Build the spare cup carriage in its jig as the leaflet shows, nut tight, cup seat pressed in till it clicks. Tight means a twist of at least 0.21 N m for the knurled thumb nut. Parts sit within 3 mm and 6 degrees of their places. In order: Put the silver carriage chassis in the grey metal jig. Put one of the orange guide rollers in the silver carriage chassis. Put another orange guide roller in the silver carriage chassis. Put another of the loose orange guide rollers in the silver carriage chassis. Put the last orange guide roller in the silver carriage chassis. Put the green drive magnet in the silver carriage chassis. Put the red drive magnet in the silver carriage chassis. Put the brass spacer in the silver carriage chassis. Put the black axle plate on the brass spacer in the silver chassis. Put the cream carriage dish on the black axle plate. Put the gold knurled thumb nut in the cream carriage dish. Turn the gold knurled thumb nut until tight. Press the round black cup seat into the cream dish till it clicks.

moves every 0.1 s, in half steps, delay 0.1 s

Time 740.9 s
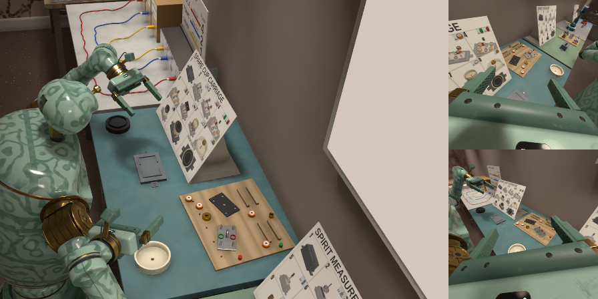C540 R474759486540522589591476465110e475816436 L466775618570542442437499423110e384806673

hold
B500497500
B499491500
B498483500
R500500496 L500498496 B498474500
B497466501
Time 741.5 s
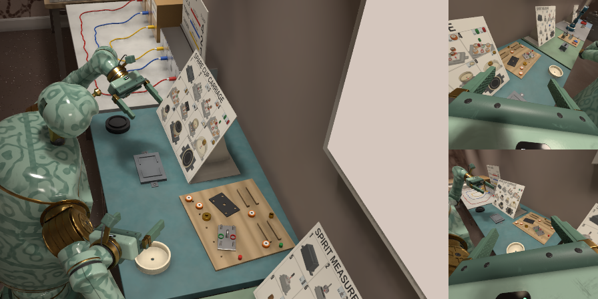C540 R476759479540522589590476465110e477816429 L467775611570542442437499423110e386806666

B496459501
B496455501
B495450501
B495447500
B495446500
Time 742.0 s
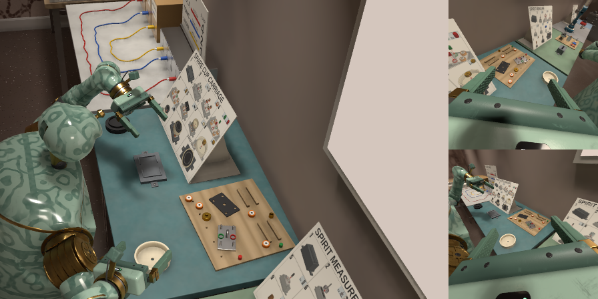C540 R483759454540522589591476465110e484816404 L474775586570542443437499422110e392806641

B495447501
B496449501
B496453501
B496458501
B497465500
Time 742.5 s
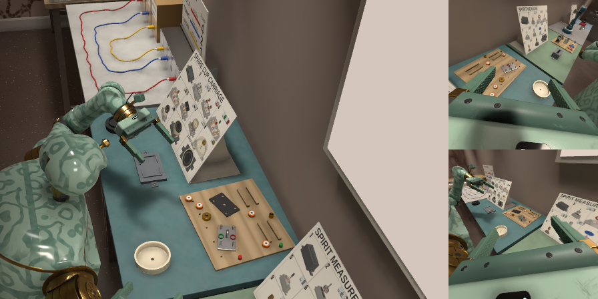C540 R490759428540522589591476466110e491816379 L481775560570542443437499422110e399806615

B497472500
B498481500
B499490500
hold
hold
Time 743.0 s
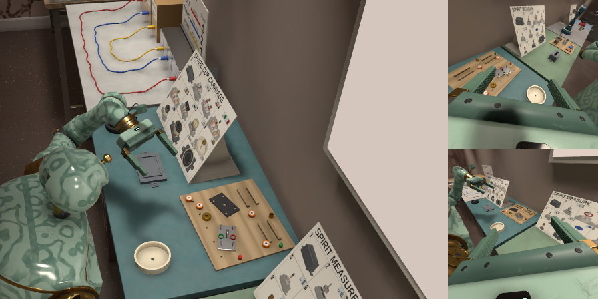C540 R492759419540522589591476466110e494816370 L483775552570542443437499422110e401805606

hold
hold
L509508495504504504460
L521520492507508510460
L532530488513510516460
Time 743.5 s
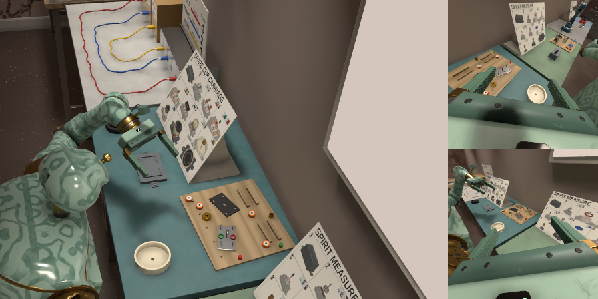C540 R492759419540522589591476466110e494816370 L485777551567546442435499424080e402802608

L539536485519514520460e560464512
L544540485522516520460
L547542483522516520500
L548542485522516520500
L546542485523516520500
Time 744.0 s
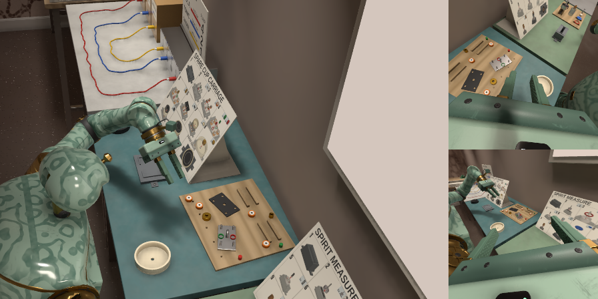C540 R492759419540522589591476465110e494816370 L498789547547569445425499434030e423795608

L546542485524516517500
L546540485524514517500
L546540485524514517500
L546542485526516516500
L547542487528516515500
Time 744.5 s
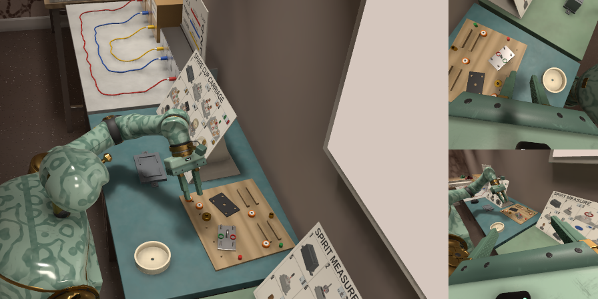C540 R492759419540522589591476465110e494816370 L511801543526587457416499446030e443788602

L547538487527516513500
L549538486527516513500
L547540487527516513500
L547540487528516511500
L549538486528516511500
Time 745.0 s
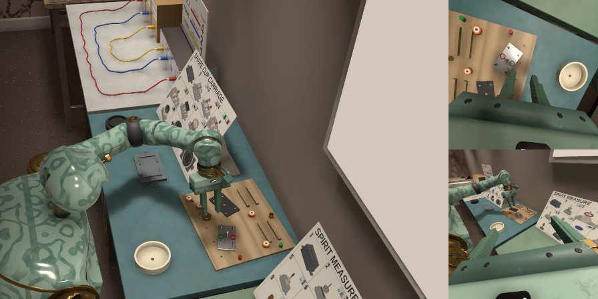C540 R492759419540522589591476465110e494816370 L524812540508597479408499460030e461779589

L547536487527516509500
L544534489526514507500
L534526492521512505500
L523518493513508503500
L512508496506504499500
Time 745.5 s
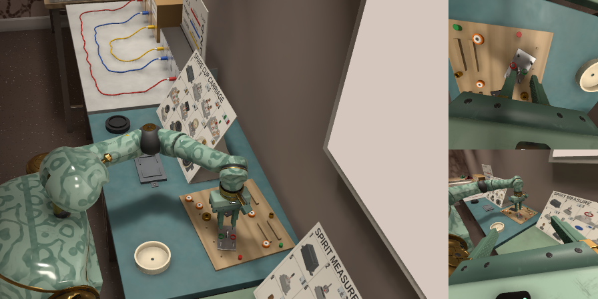C540 R492759419540522589591476466110e494816370 L534820538500600499404499471030e473774575

L502502499
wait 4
L499498498
hold
hold
hold
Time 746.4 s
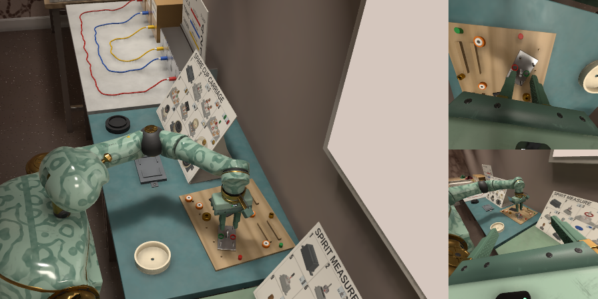C540 R492759419540522589591476466110e494816370 L535821538500600500404500471030e473774574

L499516507
L499532516
L500538513e496530506
L499540507
L499538503
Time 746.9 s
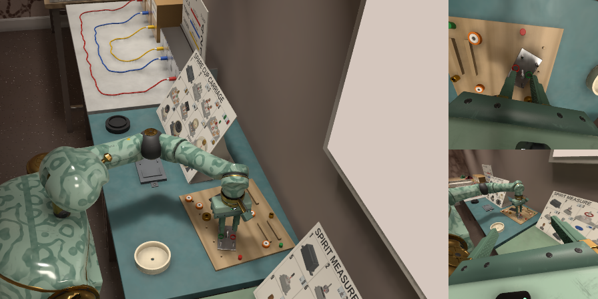C540 R492759419540522589591476466110e494816370 L535829540500600500404500471030e472780576

L499532503
L498518501
hold
hold
L500498500500500500470
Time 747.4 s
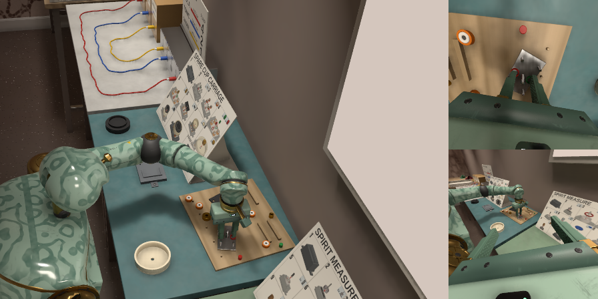C540 R492759419540522589591476466110e494816370 L535833540500600500404500471030e472782576

hold
hold
hold
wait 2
L496474502
L494452505500498500500
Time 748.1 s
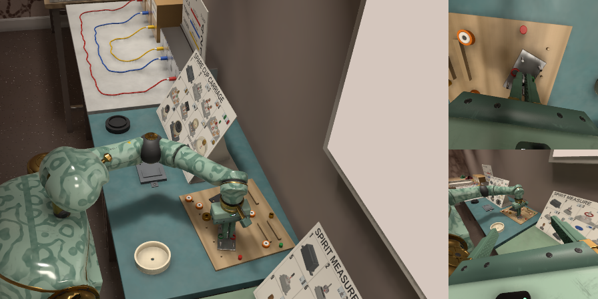C540 R492759419540522589591476466110e494816370 L535833540500600500404500471007e472781576

L484452513500488500500
L477464521500476500500
L472478525501468502500
L471488526501464502500
L471494526500462500500
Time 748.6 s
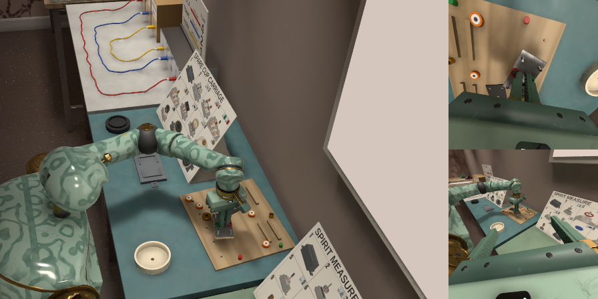C540 R492759419540522589591476466110e494816370 L530823545500600500412500453007e467777583

L472498525500462500500
L472500525501462502500e475516526
L471500526501462502500
L470498524500464500500
L472498523500464500500
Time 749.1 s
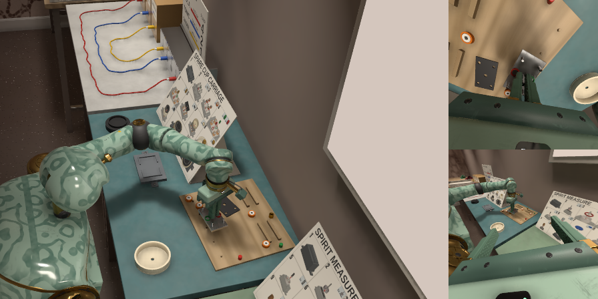C540 R492759419540522589591476466110e494816370 L522823552500600500434500424007e460781590

L472498525500462500500
L472498525500462500500
L471498526499464503500
L471498526499464503500
L472498525500464500500
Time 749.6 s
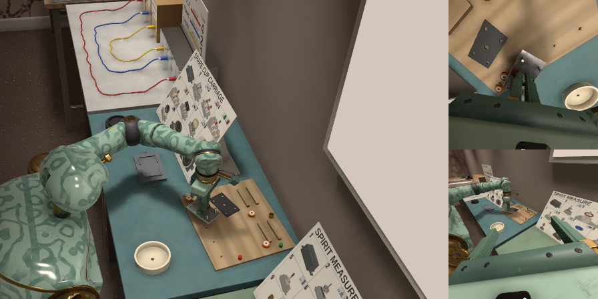C540 R492759419540522589591476466110e494816370 L514823559500600500465500406007e453783596

L472500525500462500500
L472498525500462500500
L472498525501462502500
L472498525501464502500
L472498525500464500500
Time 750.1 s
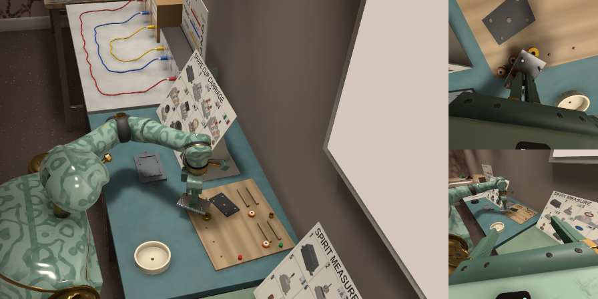C540 R492759419540522589591476466110e494816370 L507823566500600500501500400007e445785601

L473498527500464500500
L473498527500462500500
L472500525501462502500
L473498527501464502500
L473498527500464500500
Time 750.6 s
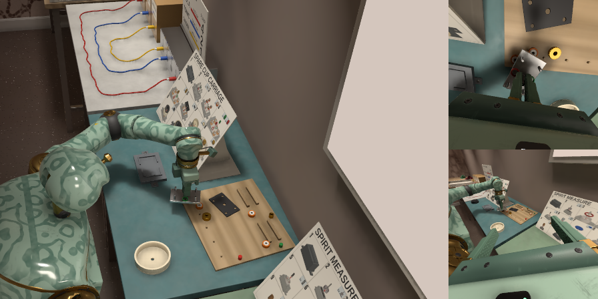C540 R492759419540522589591476466110e494816370 L499823574500600500536500407007e436787605

L473498527500462500500
L474498529500462500500
L474500529500464500500
L474500529501464502500
L476498528501462502500
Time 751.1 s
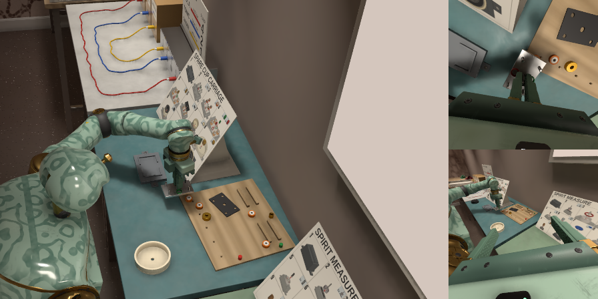C540 R492759419540522589591476466110e494816370 L492824582500600500567500426007e427788608

L476498528500462500500
L476498528500464500500
L476498528500464500500
L476498528500464500500
L477498530500464500500
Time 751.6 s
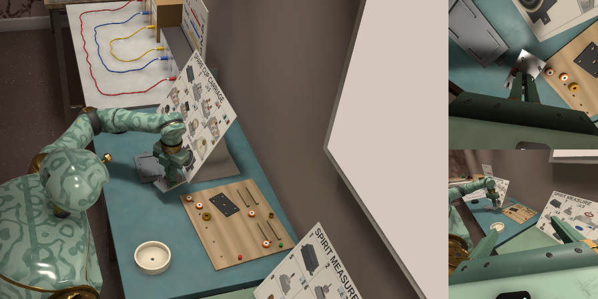C540 R492759419540522589591476466110e494816370 L486824590500600500589500454007e418788610

L477500530501462502500
L477500530501462502500
L477498530500462500500
L477498530500464500500
L477498530500464500500
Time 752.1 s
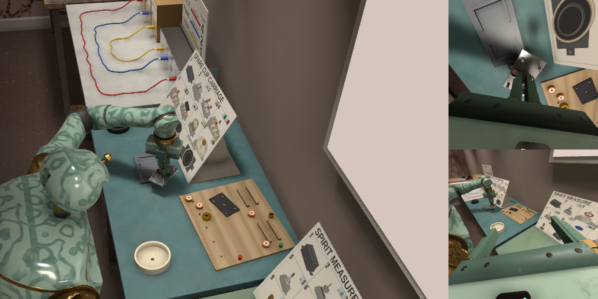C540 R492759419540522589591476466110e494816370 L480824598500600500599500489007e410788611

L477498530500462500500
L476498528500462500500
L477498530501462502500
L477498530500464500500
L476500528500464500500
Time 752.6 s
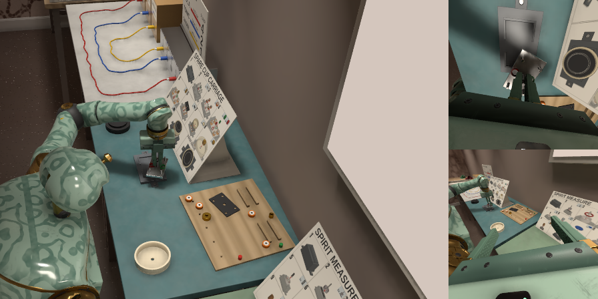C540 R492759419540522589591476466110e494816370 L473824606500600500597500525007e403786611

L477500530500462500500
L479502529500464500500
L480506526500468500500
L483516520500478500500
L490524512500490500500
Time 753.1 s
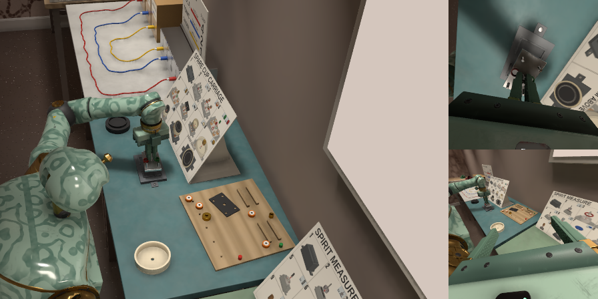C540 R492759419540522589591476466110e494816370 L467825614500600500584500555007e396784611

L494518505
hold
hold
hold
L501506502500500496500
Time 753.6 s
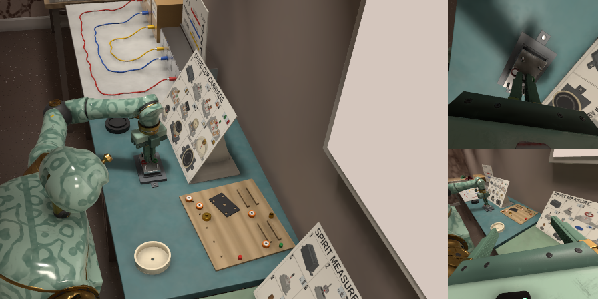C540 R492759419540522589591476466110e494816370 L466828615500600500582500557007e395784611

L502514504498500492500
L501510502
L499504503501500497500
hold
L496500502503500501500
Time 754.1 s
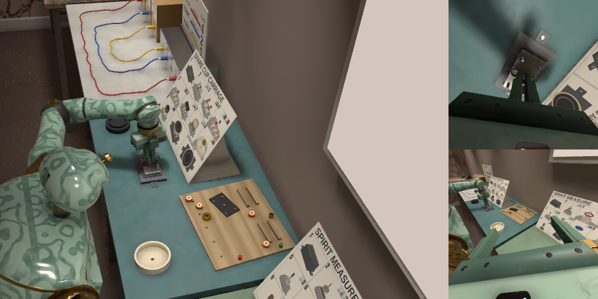C540 R492759419540522589591476466110e494816370 L467831616504600500582497557007e393783611

hold
L497500499503500501500
L497500499504500503500
L497500499500500504500
L497502499498500505500
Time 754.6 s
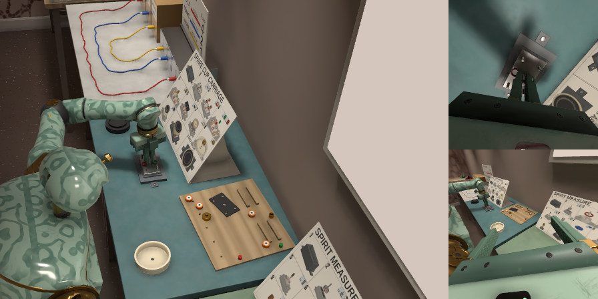C540 R492759419540522589591476466110e494816370 L466831616502600502582497557007e394784611

L499502498498500505500
L500502500
L500504500
hold
hold
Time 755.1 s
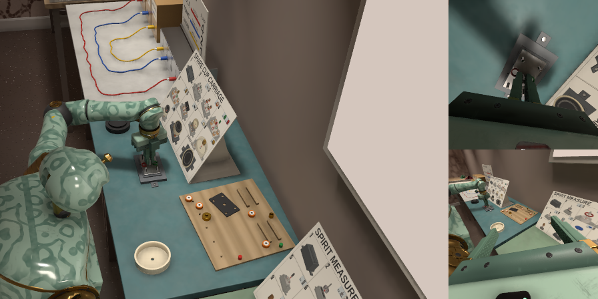C540 R492759419540522589591476466110e494816370 L466833616499600501582500557007e395785611

hold
L500498500500500500515
hold
hold
hold
L499488498
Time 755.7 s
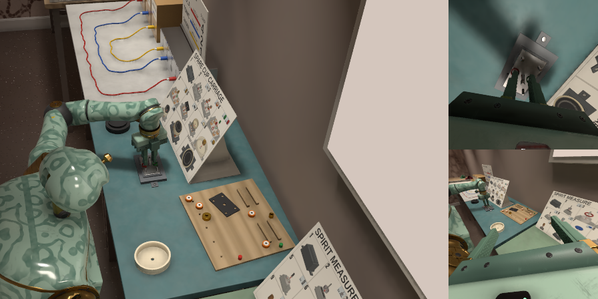C540 R492759419540522589591476466110e494816370 L466832616499600501582500557022e395785611

L501466497
L505452493501506502500
L512456483504516503500
L514470479505524502516
L515484481506530504500
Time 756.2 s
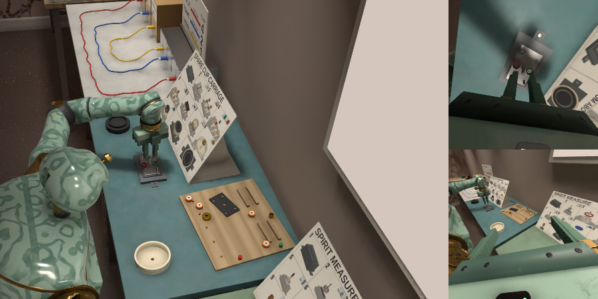C540 R492759419540522589591476466110e494816370 L468823613499600503587500550022e399785611

L515494481506534504500
L517498480508536503500
L517500480508536503500
L516500478507536501500
L515500481507536501500e512492501
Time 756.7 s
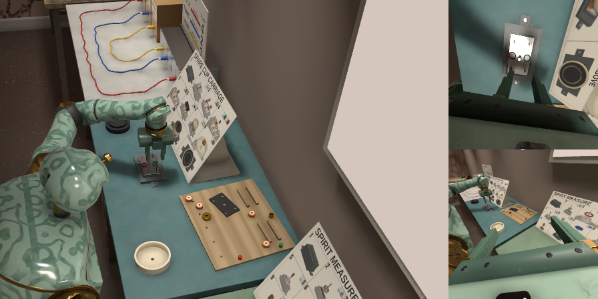C540 R492759419540522589591476466110e494816370 L473822608497599510598501518038e405785612

L517502480507536501500e512490501
L517500480508536498500
L517502480508536498500
L517500480508534498500
L519500479508534498500
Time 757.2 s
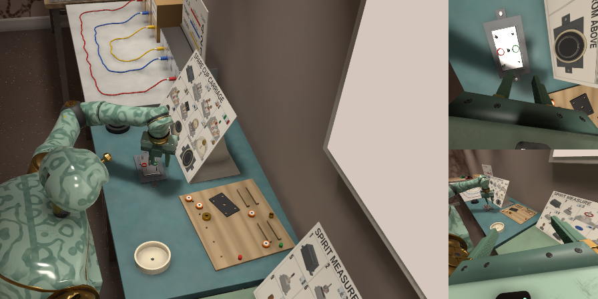C540 R492759419540522589591476466110e494816370 L478823603503598518599500484038e409784612

L519500479507536496500
L517500480505536497500
L516502478507536496500
L518502478507536496500
L520500478506536495500
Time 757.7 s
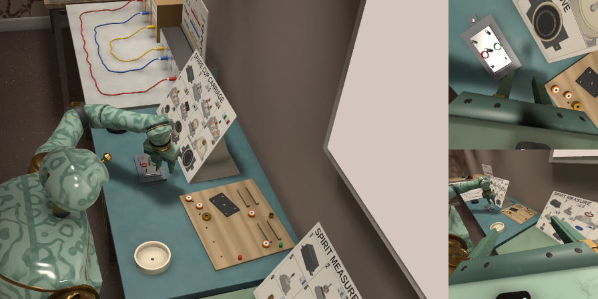C540 R492759419540522589591476466110e494816370 L483823597512597522587500451038e411785611

L520500478506536495500
L518500478506534495500
L518500478505534493500
L518500478504536494500
L520500477504536494500
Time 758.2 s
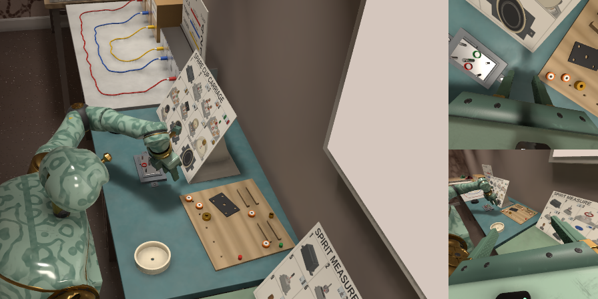C540 R492759419540522589591476466110e494816370 L489823591525594522566500424038e412786611

L520500477505534493500
L520500477504536491500
L518500478503536492500
L517500476503536492500
L519500475503536492500
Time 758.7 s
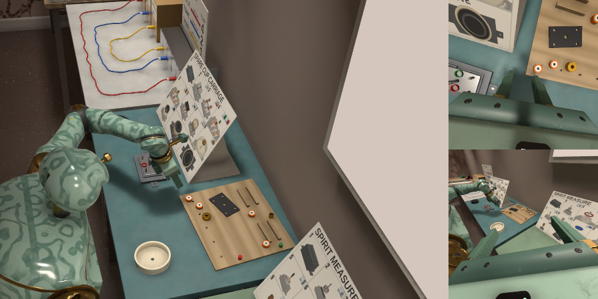C540 R492759419540522589591476466110e494816370 L494824584537592515536501407038e412788611

L517500476501532493500
L514500479501528493500
L511500486500522496500
L506500490498514496500
hold
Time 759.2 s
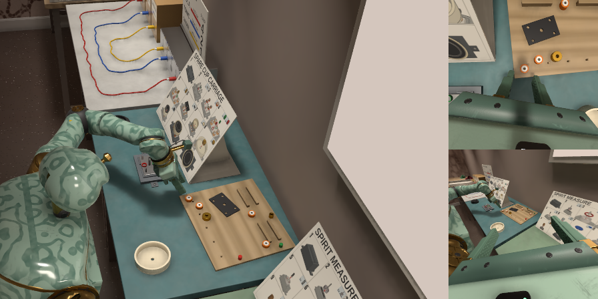C540 R492759419540522589591476466110e494816370 L498824579545589505510500400038e412789611

hold
hold
L512516501
L523534502
L525540501
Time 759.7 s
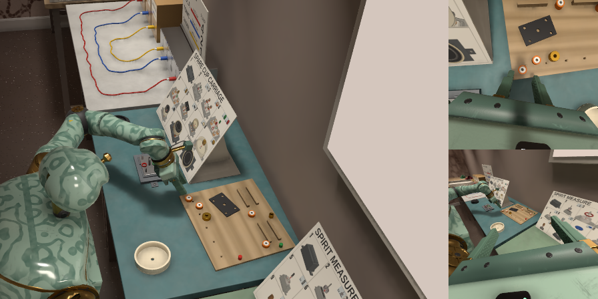C540 R492759419540522589591476466110e494816370 L500827579545589504509500400038e413791610

L521538501
L513534500
L507526501
L503514501
L500504500
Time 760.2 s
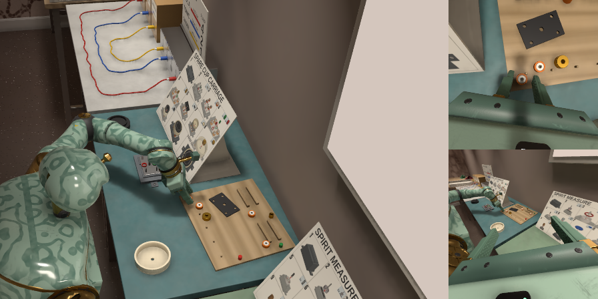C540 R492759419540522589591476466110e494816370 L505836579545589504509500400038e416795609

hold
L500498500500500500462
hold
hold
hold
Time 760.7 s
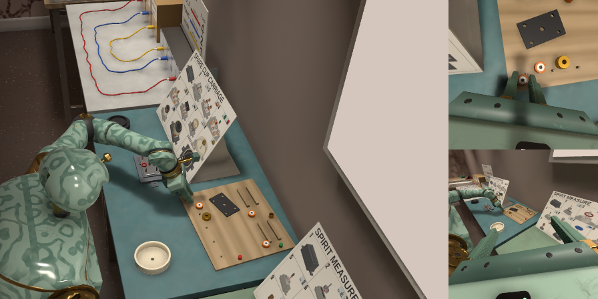C540 R492759419540522589591476466110e494816370 L505836579545589504509500400023e416795609

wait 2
L497478499
L496454502
L488432508
L477424516500498500500
L450444534501490502500
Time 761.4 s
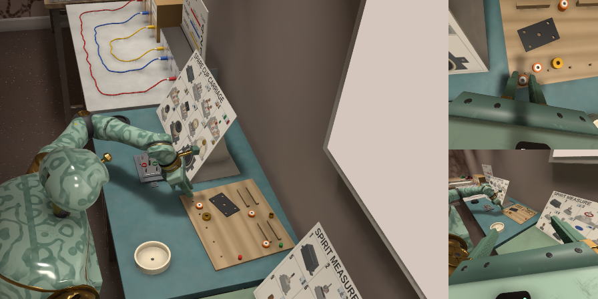C540 R492759419540522589591476466110e494816370 L503825580546589504509500400023e414789611

L427476551501484502500
L417494558500482500500
L414500560500482500500
L414500560501482502500
L417502558501482502500
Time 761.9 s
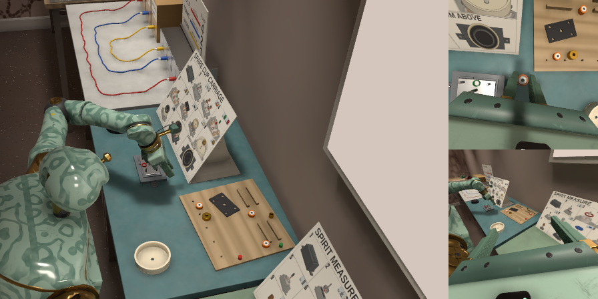C540 R492759419540522589591476466110e494816370 L483820595545589511524500403023e387777610

L424512554498482501500
L434520547498486501500e432458467
L460528527501492502500
L481534512
L495522503500500500500
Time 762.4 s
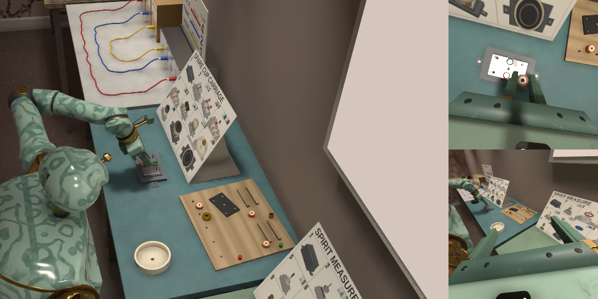C540 R492759419540522589591476466110e494816370 L466825606542589517536500407023e372767603

L498506501
hold
hold
L503504501
L503512501
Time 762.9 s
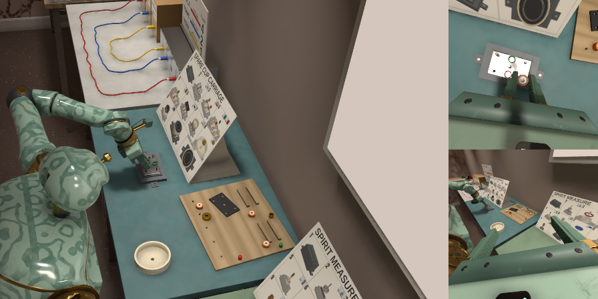C540 R492759419540522589591476466110e494816370 L466827607542589516536500407023e372767603

L502516499
L500516500
L499520498
L500520500
L500512500
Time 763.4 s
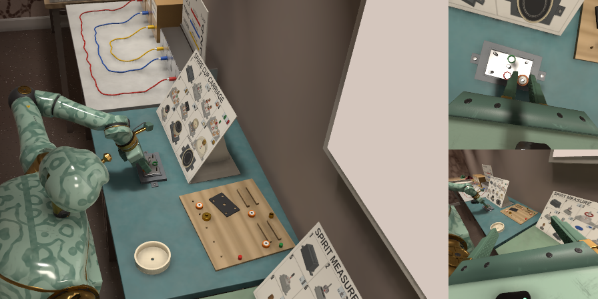C540 R492759419540522589591476466110e494816370 L466832607542589516536500407023e373768604

hold
hold
L499500498500500500515
L499500498500500500506
L498500501
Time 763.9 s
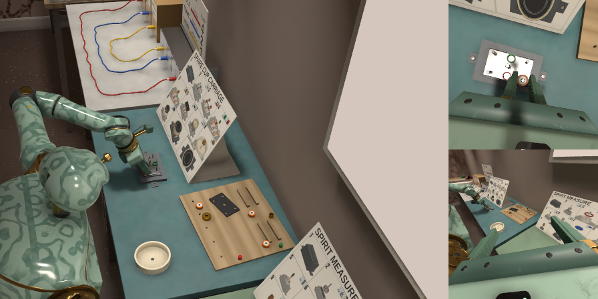C540 R492759419540522589591476466110e494816370 L466833606543589516536500407037e373768604

hold
hold
hold
L500488500
L500468500
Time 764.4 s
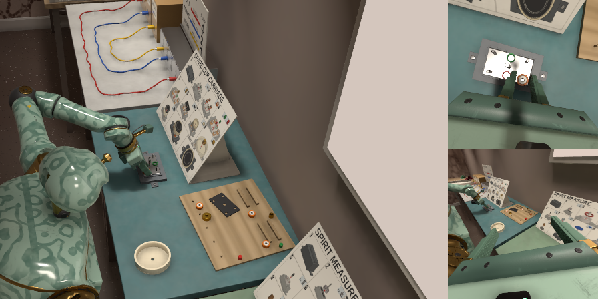C540 R492759419540522589591476466110e494816370 L466833607542589517536500407029e373768604

L509450491
L527442477500504500500
L549454459500508500506
L564484445500510500500
L576502437500512500500
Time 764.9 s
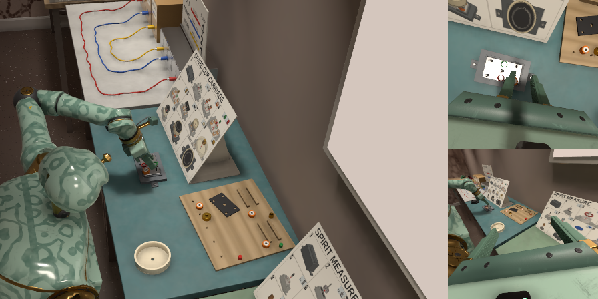C540 R492759419540522589591476466110e494816370 L474821600543589515532500405035e382774608

L578508433500512500500
L577506434499512498500
L575506435499512498500e605544503
L573506436500512500500
L571506437500512500500
